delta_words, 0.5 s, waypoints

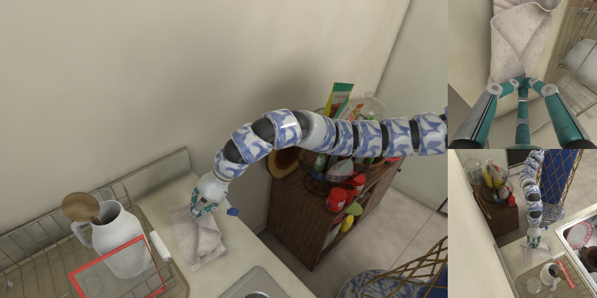R -104 602 441, -51 85 -10, -85 -52 -8, 0, tips 0 -7 148, 5 5 148, -5 4 147. Camera 1573, -2 64 77, 100 4 0

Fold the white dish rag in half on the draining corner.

R left 59 down 1 away 10 tipaway 2 cw 6 tipright 7 open 43t500531478i465477466m531481470
